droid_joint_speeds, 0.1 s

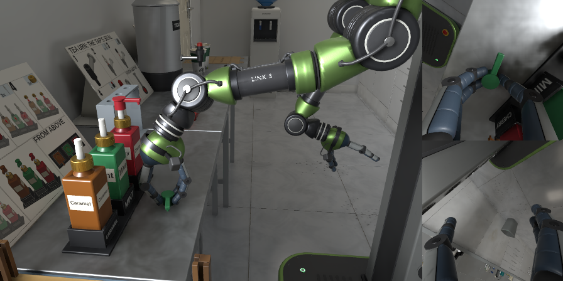R joints -5 -5 32 18 -101 35, 17 -206 674, -65 -15 -75, 69 -52 -50, 126, tips 0 -75 146, 12 74 147, -12 74 147. L joints -1 3 75 -26 -45 -139, 530 247 800, 0 0 -100, 89 46 0, 17, tips 0 16 146, 12 -17 148, -12 -19 147. Torso joints 762. Base. Camera 348 871 1217, 12 -91 -41, -99 -12 -2

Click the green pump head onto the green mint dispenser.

[0.00, 0.00, 0.00, 0.00, 0.00, 0.00, 0.00, 0.000, 0.000, 0.000, 0.000, 0.000, 0.000, 0.000, 0.000, 0.000, 0.00, 0.00, 0.00, 0.00, 0.00, 0.00, 1.00, 0.000, -0.083, -0.050, 0.000, 0.062, -0.029, 0.000, 0.071, -0.029, 0.000, 0.000, 0.000, 0.00]
